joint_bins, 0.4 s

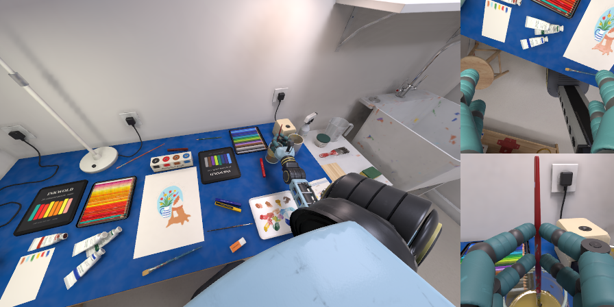R joints -22 9 31 98 25 6 84, 444 -556 144, 87 -50 0, -50 -87 0, 1, tips 19 -9 131, 19 9 131, -19 10 130, -19 -9 131. L joints 119 57 -90 86 105 -116 123, 466 327 464, 0 0 -100, 0 -100 0, 112, tips 19 66 131, 19 -66 131, -19 -66 131, -19 66 131. Torso joints 713. Base. Head -34 49. Camera 117 -44 671, 54 -37 -75, -56 -83 0

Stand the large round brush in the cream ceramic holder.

124 116 127 139 125 127 123 0 128 128 128 128 128 128 128 128 128 128 128 128 128 128 128 128 128 128 128 255 128 128 128 128 128 128 128 128 128 128 128 128 128 128 128 128 128 128
